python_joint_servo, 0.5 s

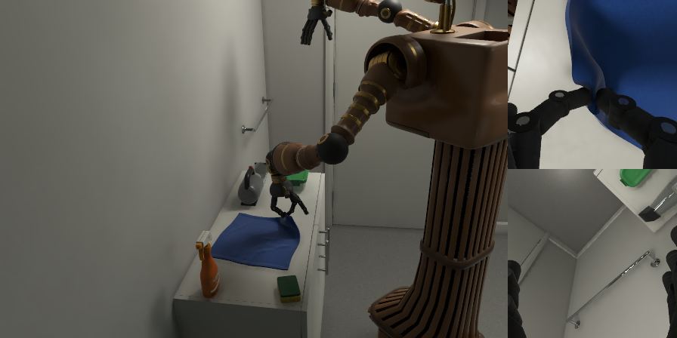R joints 110 -22 6 8 -115 -65, 667 31 663, 0 0 -100, 0 100 0, 126, tips 0 -75 145, 23 74 147, 0 74 147, -23 74 147. L joints -24 57 96 -121 77 70, 303 520 77, -13 -6 -99, 40 91 -11, 2, tips 0 12 143, 23 -78 145, 0 -8 143, -23 -78 145. Torso joints 945. Camera -880 1378 946, 78 -48 -41, -55 -83 -7
right.servo_j([1.923, -0.391, 0.112, 0.145, -2.006, -1.138])
right.gripper.move(0.126)
right.move_thumb(0.000, -0.075, 0.145)
right.move_index(0.023, 0.074, 0.147)
right.move_middle(0.000, 0.074, 0.147)
right.move_ring(-0.023, 0.074, 0.147)
left.servo_j([-0.420, 0.995, 1.674, -2.104, 1.337, 1.216])
left.gripper.move(0.002)
left.move_thumb(0.000, 0.012, 0.143)
left.move_index(0.023, -0.078, 0.145)
left.move_middle(0.000, -0.008, 0.143)
left.move_ring(-0.023, -0.078, 0.145)
torso.move(0.945)

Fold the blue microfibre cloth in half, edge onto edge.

right.servo_j([1.887, -0.393, 0.178, 0.134, -2.039, -1.134])
left.servo_j([-0.382, 1.033, 1.575, -2.020, 1.381, 1.232])
left.gripper.move(0.000)
left.move_thumb(0.000, -0.006, 0.134)
left.move_middle(0.000, 0.016, 0.130)
